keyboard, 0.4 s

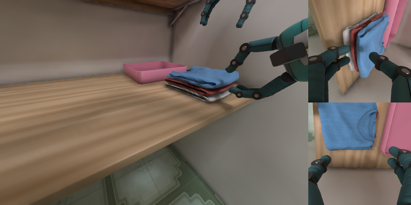R 231 -79 455, -20 98 5, -64 -17 75, 106, tips 0 -62 146, 12 60 147, -12 61 147. L 202 69 258, -23 58 78, -25 -81 53, 34, tips 0 26 145, 12 -26 146, -12 -25 146. Base. Head 2 28. Camera 954, 0 47 88, 100 0 0

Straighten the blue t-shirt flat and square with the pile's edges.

L> d1 r7 s4 k1 e2 x4 thumb 0 -1 0 index 0 2 0 middle 0 2 0
